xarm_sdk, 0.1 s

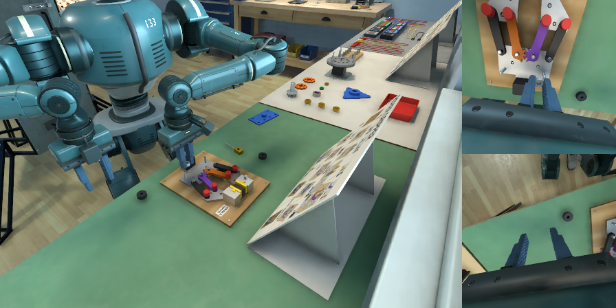R 321 -219 937, 0 0 -100, -16 99 0, 41. L 344 -3 894, 0 1 -100, 17 -99 -1, 15. Base. Camera 873 -245 1352, -63 48 -61, 62 79 -2
right.set_servo_cartesian([320.5, -219.2, 937.3, 179.8, 0.2, -170.6])
right.set_gripper_position(315)
left.set_servo_cartesian([344.3, -2.7, 894.4, -179.6, 0.0, 9.8])
left.set_gripper_position(112)
base.move(0.0, 0.0, 0.0)

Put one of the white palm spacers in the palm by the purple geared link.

right.set_servo_cartesian([320.4, -219.0, 937.3, 179.8, 0.2, -170.6])
left.set_servo_cartesian([344.6, -13.5, 887.2, -180.0, -0.1, 9.7])
left.set_gripper_position(0)
base.move(0.0, -0.1, 0.0)
